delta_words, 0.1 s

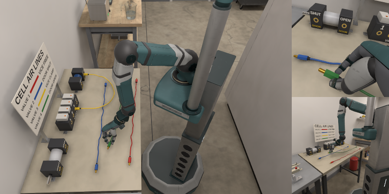R -193 1031 559, 1 87 -49, -97 13 20, 4, tips 15 32 124, 16 59 125, 6 44 65. Base. Camera 1107, 1 75 66, 100 -1 0

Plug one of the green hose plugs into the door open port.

R left 14 up 11 tipnear 3 cw 7 tipright 4 close 4t501512497i502489496m500501498 B500500500
